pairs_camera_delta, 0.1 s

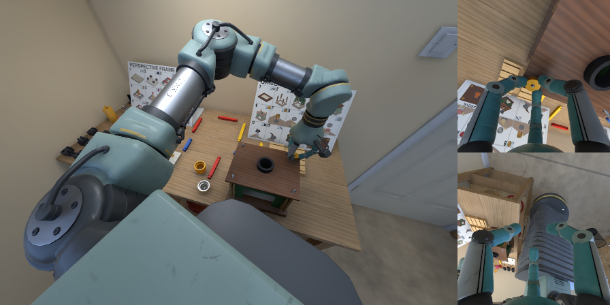R 528 227 168, -23 48 84, -58 63 -52, 49, tips 0 -33 147, 28 16 147, -28 16 146. L 235 9 539, 1 64 77, -77 49 -40, 19, tips 0 16 146, 14 -13 146, -17 -3 145. Base. Head 35 50. Camera 599, 0 -64 -77

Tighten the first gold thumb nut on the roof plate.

R: position x=+0 y=+0 z=+0 grip=+1 thumb thumb_x=+0 thumb_y=+1 thumb_z=+0 index index_x=+0 index_y=+0 index_z=+0 middle middle_x=+0 middle_y=+0 middle_z=+0 | L: position x=+0 y=-1 z=+0 rotation rx=+0.0 ry=+0.4 rz=+0.6 grip=-15 thumb thumb_x=+0 thumb_y=-8 thumb_z=-4 index index_x=-6 index_y=+18 index_z=-7 middle middle_x=+14 middle_y=-7 middle_z=-4 | base forward=+0 left=+0 turn_left=+0.0
